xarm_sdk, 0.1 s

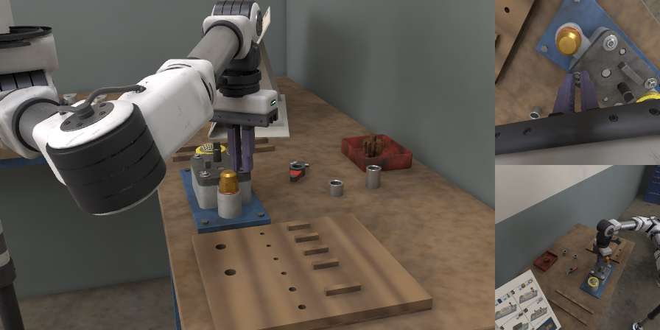R 571 -42 78, 0 0 -100, -78 62 0, 10. Base. Camera 400 -822 383, 21 91 -36, 97 -24 -3
arm.set_servo_cartesian([571.5, -41.6, 78.0, 180.0, 0.1, -128.3])
arm.set_gripper_position(75)
base.move(0.0, 0.0, 0.0)

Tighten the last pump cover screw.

arm.set_servo_cartesian([571.8, -41.9, 77.9, 180.0, 0.1, -129.1])
arm.set_gripper_position(0)
base.move(0.1, 0.0, 0.0)
